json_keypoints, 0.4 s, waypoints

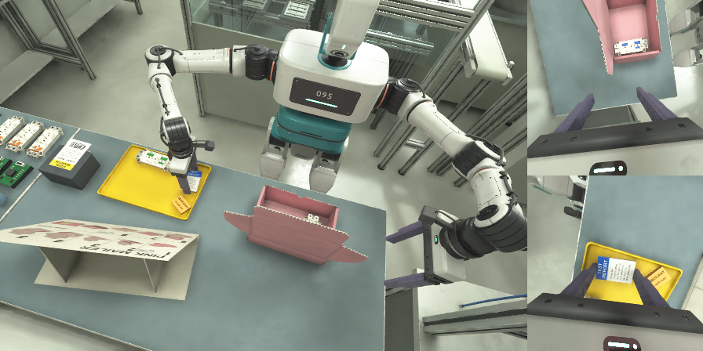R 404 -364 866, 0 0 -100, 99 14 0, 85. L 570 252 1067, 1 -23 -97, -100 2 -1, 100. Base. Camera 837 -46 1701, -53 -8 -84, -27 96 8
{"right": {"points": [404.8, -364.4, 986.0, 352.7, -371.6, 866.2, 456.2, -356.9, 865.9]}, "left": {"points": [569.5, 279.6, 1183.3, 510.1, 253.0, 1065.9, 630.5, 250.3, 1067.4]}, "base": [0.0, 0.0, 0.000]}

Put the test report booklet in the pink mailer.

{"right": {"points": [404.9, -364.5, 996.2, 357.1, -371.0, 876.2, 452.4, -357.5, 876.2]}, "left": {"points": [569.6, 279.5, 1183.4, 510.2, 252.9, 1065.9, 630.6, 250.2, 1067.4]}, "base": [0.0, -0.1, 0.000]}
